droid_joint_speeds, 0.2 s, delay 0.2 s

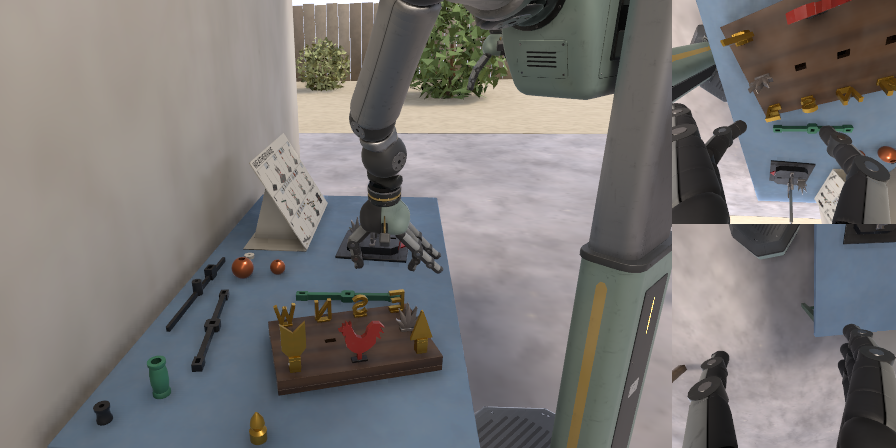R joints 133 61 -131 114 -81 17 97, 460 -371 434, 0 0 -100, 76 65 0, 126, tips 0 -75 145, 23 74 147, 0 74 147, -23 74 147. L joints 70 112 -127 133 -30 -18 -49, 180 401 178, 14 -18 -97, 77 64 0, 85, tips 0 51 145, 23 -101 131, 0 -51 146, -23 -98 133. Torso joints 886. Base. Camera -440 1050 609, 71 -60 -36, -65 -76 -2

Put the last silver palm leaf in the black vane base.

[0.04, -0.01, 0.01, -0.01, -0.04, 0.04, -0.01, 0.00, 0.000, 0.000, 0.000, 0.000, 0.000, 0.000, 0.000, 0.000, 0.000, 0.000, 0.000, 0.000, -0.28, -0.06, 0.15, 0.10, 0.17, -0.24, 0.69, 0.42, 0.000, 0.003, 0.001, 0.000, 0.000, 0.000, 0.000, 0.014, 0.000, 0.000, 0.000, 0.000, -0.020, 0.000, 0.000, 0.00]
